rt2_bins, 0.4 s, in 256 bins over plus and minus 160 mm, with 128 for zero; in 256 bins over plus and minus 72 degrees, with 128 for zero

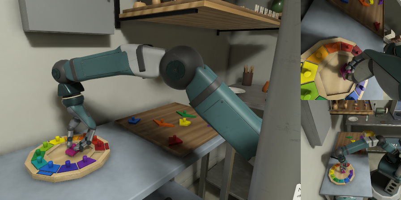R 395 481 45, -15 46 -88, 0 -89 -46, 7, tips 15 34 124, 24 57 125, 6 55 125. Base. Camera -216 356 367, 94 -20 -28, -20 -98 1

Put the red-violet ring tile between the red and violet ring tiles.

0 126 132 123 128 128 129 255 128 128 128 128 129 129 128 128 128 128 128 128
